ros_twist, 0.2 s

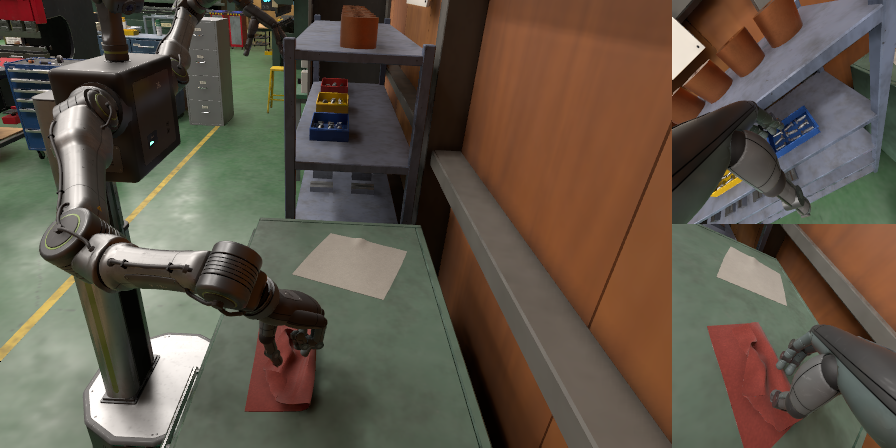R 613 -704 1138, -1 -1 -100, 75 66 -1, 34, tips 18 30 148, 28 81 149, 7 81 149, -11 48 78, -25 46 71. L 400 406 1498, 0 0 -100, -100 0 0, 114, tips 18 13 147, 25 -124 148, 5 -125 149, -15 -125 145, -33 -123 122. Camera 681 -1287 1707, 0 88 -47, 100 2 5

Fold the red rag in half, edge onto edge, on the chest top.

right_twist: {linear: {x: -0.012, y: -0.012, z: -0.080}, angular: {x: 0.02, y: 0.01, z: 0.03}}
right_gripper: {position: 0.034}
right_thumb: {thumb_x: 0.000, thumb_y: 0.000, thumb_z: 0.000}
right_index: {index_x: 0.000, index_y: 0.000, index_z: 0.000}
right_middle: {middle_x: 0.000, middle_y: 0.000, middle_z: 0.000}
right_ring: {ring_x: 0.000, ring_y: 0.000, ring_z: 0.000}
right_little: {little_x: 0.000, little_y: 0.000, little_z: 0.000}
left_twist: {linear: {x: 0.000, y: 0.000, z: 0.000}, angular: {x: 0.00, y: 0.00, z: 0.00}}
left_gripper: {position: 0.114}
left_thumb: {thumb_x: 0.000, thumb_y: 0.000, thumb_z: 0.000}
left_index: {index_x: 0.000, index_y: 0.000, index_z: 0.000}
left_middle: {middle_x: 0.000, middle_y: 0.000, middle_z: 0.000}
left_ring: {ring_x: 0.000, ring_y: 0.000, ring_z: 0.000}
left_little: {little_x: 0.000, little_y: 0.000, little_z: 0.000}
